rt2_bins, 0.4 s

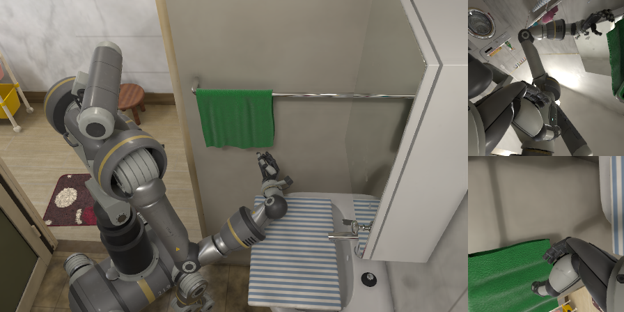R 484 -282 1089, 16 89 42, 73 18 -66, 44, tips 13 12 104, 18 68 105, 3 68 105, -10 68 102, -23 69 92. L 253 88 1041, 10 -14 99, 44 90 8, 44, tips 13 -11 104, 18 -68 105, 3 -68 105, -10 -68 102, -23 -70 92. Camera -150 -969 2064, 42 55 -72, 76 -64 -5

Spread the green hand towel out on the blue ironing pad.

0 153 142 97 165 141 129 116 128 128 128 128 128 128 128 128 128 128 128 128 128 128 128 152 66 99 91 190 122 116 128 128 128 128 128 128 128 128 128 128 128 128 128 128 128
